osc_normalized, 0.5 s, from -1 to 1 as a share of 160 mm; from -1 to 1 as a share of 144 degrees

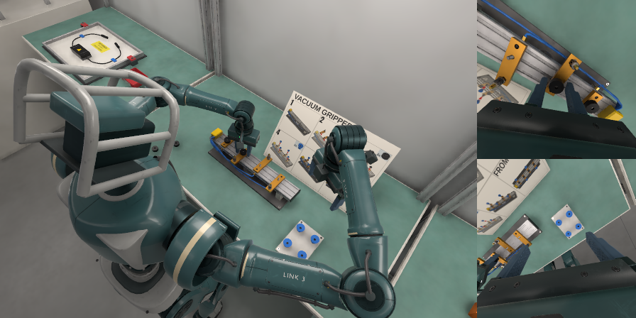R 386 -350 276, 0 0 -100, -55 -83 0, 110. L 477 -8 95, 0 0 -100, -25 97 0, 36. Base. Camera -68 -392 923, 48 36 -80, 60 -80 0

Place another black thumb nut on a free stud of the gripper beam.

[0.000, 0.000, 0.000, 0.000, 0.000, 0.000, -1.00, -0.133, 0.436, 0.209, -0.001, 0.001, 0.213, 0.16, 0.000, 0.000, 0.000]
